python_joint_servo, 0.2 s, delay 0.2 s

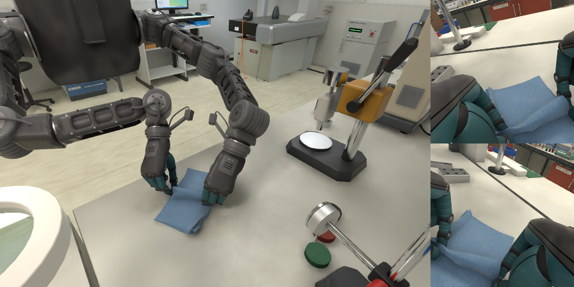R joints 60 14 -74 90 21 -105 124, 587 -26 13, 24 16 -96, 55 -83 0, 0, tips 17 39 122, 17 54 123, 7 45 63, -10 43 56. L joints 73 14 -76 45 105 -60 -32, 671 26 13, -23 -16 -96, -55 84 -1, 0, tips 17 -39 123, 16 -55 124, 6 -45 62, -11 -43 56. Torso joints 295. Camera 985 -206 450, -64 52 -57, 63 78 0
right.servo_j([1.050, 0.244, -1.288, 1.570, 0.362, -1.840, 2.161])
right.gripper.move(0.000)
right.move_thumb(0.017, 0.039, 0.122)
right.move_index(0.017, 0.054, 0.123)
right.move_middle(0.007, 0.045, 0.063)
right.move_ring(-0.010, 0.043, 0.056)
left.servo_j([1.282, 0.244, -1.328, 0.780, 1.833, -1.048, -0.561])
left.gripper.move(0.000)
left.move_thumb(0.017, -0.039, 0.123)
left.move_index(0.016, -0.055, 0.124)
left.move_middle(0.006, -0.045, 0.062)
left.move_ring(-0.011, -0.043, 0.056)
torso.move(0.295)

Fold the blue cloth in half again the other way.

right.servo_j([1.085, 0.249, -1.286, 1.581, 0.395, -1.862, 2.155])
right.move_thumb(0.017, 0.046, 0.120)
right.move_index(0.018, 0.047, 0.121)
left.servo_j([1.305, 0.249, -1.328, 0.796, 1.831, -1.064, -0.536])
left.move_thumb(0.016, -0.046, 0.120)
left.move_index(0.017, -0.048, 0.121)
left.move_middle(0.006, -0.045, 0.063)
torso.move(0.294)
